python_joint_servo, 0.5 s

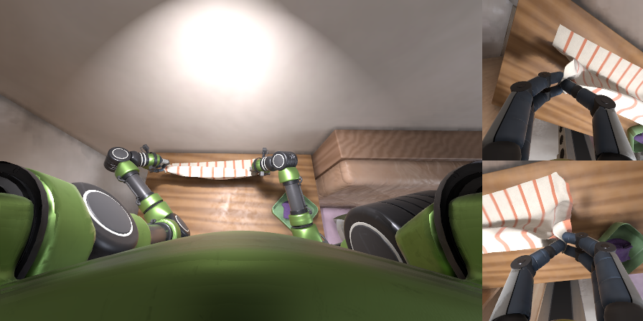R joints -12 -16 117 37 -81 105, 388 -91 1015, 14 0 -99, -8 -100 -1, 0, tips 0 -5 142, 12 8 144, -12 7 144. L joints 42 -2 104 44 -107 78, 411 400 1017, 14 0 -99, 36 -93 5, 0, tips 0 6 142, 12 -6 144, -12 -6 144. Torso joints 838. Base. Head 0 66. Camera 92 1 1821, 41 0 -91, 0 -100 0
right.servo_j([-0.212, -0.282, 2.039, 0.645, -1.422, 1.825])
right.gripper.move(0.000)
right.move_thumb(0.000, -0.005, 0.142)
right.move_index(0.012, 0.008, 0.144)
right.move_middle(-0.012, 0.007, 0.144)
left.servo_j([0.730, -0.039, 1.811, 0.776, -1.861, 1.368])
left.gripper.move(0.000)
left.move_thumb(0.000, 0.006, 0.142)
left.move_index(0.012, -0.006, 0.144)
left.move_middle(-0.012, -0.006, 0.144)
torso.move(0.838)
base.move(0.000, 0.000, 0.000)
head.move(0.000, 1.152)

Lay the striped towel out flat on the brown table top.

right.servo_j([-0.246, -0.379, 1.986, 0.662, -1.330, 1.783])
right.move_thumb(0.000, 0.010, 0.134)
right.move_index(0.012, -0.005, 0.138)
right.move_middle(-0.012, -0.006, 0.138)
left.servo_j([0.793, -0.104, 1.756, 0.717, -1.857, 1.252])
left.move_thumb(0.000, -0.009, 0.133)
left.move_index(0.012, 0.006, 0.138)
left.move_middle(-0.012, 0.005, 0.139)
head.move(0.001, 1.151)
